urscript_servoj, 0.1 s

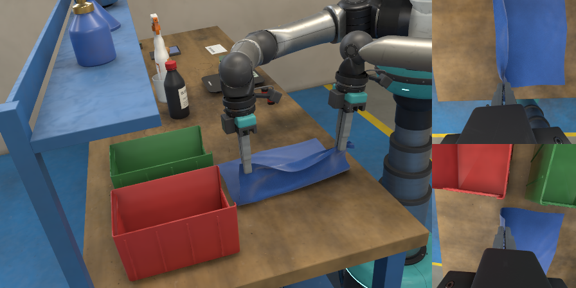R joints 83 43 -71 68 81 -98 66, 513 -275 97, 4 3 -100, -68 -73 -5, 2. L joints 93 5 -89 100 -94 87 -127, 342 -114 92, 12 -8 -99, -68 -74 -3, 3. Torso joints 256. Camera 1175 119 622, -70 -50 -51, -52 85 -12
servoj([1.4491, 0.7534, -1.2416, 1.1837, 1.4091, -1.7175, 1.1456]) # right
rq_move(249) # right
servoj([1.6281, 0.0795, -1.5594, 1.7473, -1.6433, 1.5105, -2.2157]) # left
rq_move(245) # left
set_torso([0.256])

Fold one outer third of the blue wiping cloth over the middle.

servoj([1.4095, 0.8309, -1.2054, 1.2633, 1.4388, -1.6625, 1.1467]) # right
rq_move(254) # right
servoj([1.6336, 0.0476, -1.5834, 1.7486, -1.6687, 1.5211, -2.1852]) # left
rq_move(241) # left
